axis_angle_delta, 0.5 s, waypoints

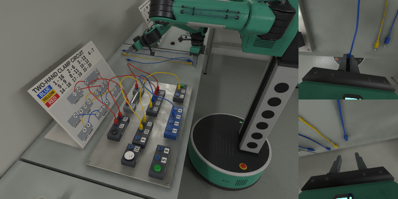R 768 -21 79, 81 -6 -58, 7 100 0, 44. L 338 30 78, -4 0 -100, -12 -99 1, 12. Base. Camera 283 1099 684, 23 -73 -65, -96 -29 -1

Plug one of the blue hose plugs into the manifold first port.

right position: -0.1 0.5 -1.3; rotation: 0.61 0.69 -0.39 0.2
left position: 0.0 0.6 0.0; rotation: -0.01 -0.99 -0.15 2.4; gripper: 0.0
